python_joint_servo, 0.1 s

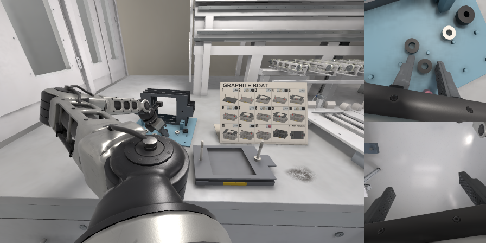R joints 95 19 68 110 78 108 49, 160 -554 1023, 0 0 -100, 0 100 0, 110. L joints 83 131 -107 81 115 -41 149, 117 738 850, 45 26 -85, 50 -86 0, 36. Torso joints 357. Base. Head 77 28. Camera 61 89 1259, 20 86 -47, 97 -23 0
right.servo_j([1.654, 0.324, 1.188, 1.915, 1.369, 1.877, 0.856])
right.gripper.move(0.110)
left.servo_j([1.452, 2.285, -1.859, 1.422, 2.009, -0.715, 2.593])
left.gripper.move(0.036)
torso.move(0.357)
base.move(0.000, 0.000, 0.000)
head.move(1.340, 0.486)

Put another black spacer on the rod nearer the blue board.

left.servo_j([1.454, 2.286, -1.860, 1.420, 2.010, -0.717, 2.589])
left.gripper.move(0.000)
head.move(1.338, 0.486)
